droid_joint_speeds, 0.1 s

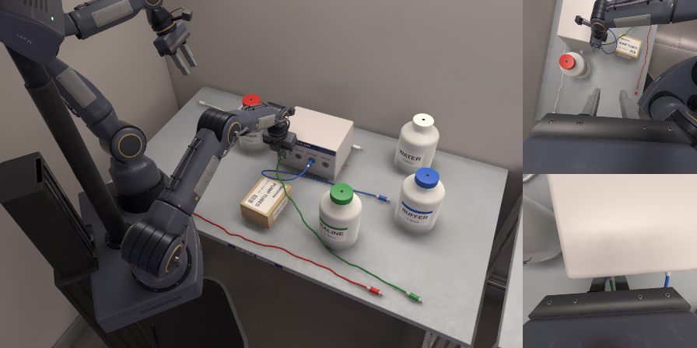R joints -42 85 -18 48 3 49 -3, 562 196 76, 16 13 -98, 64 -77 0, 15. L joints 18 -20 5 102 0 81 -60, 314 306 455, 26 -25 -93, -68 -73 0, 36. Torso joints 590. Base. Camera 143 -836 1176, 21 65 -73, 92 -38 -7

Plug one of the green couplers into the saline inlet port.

[0.00, 0.00, 0.00, 0.00, 0.00, 0.00, 0.00, 0.68, 0.00, 0.00, 0.00, 0.00, 0.00, 0.00, 0.00, 0.68, 0.000, 0.000, 0.000, 0.00]
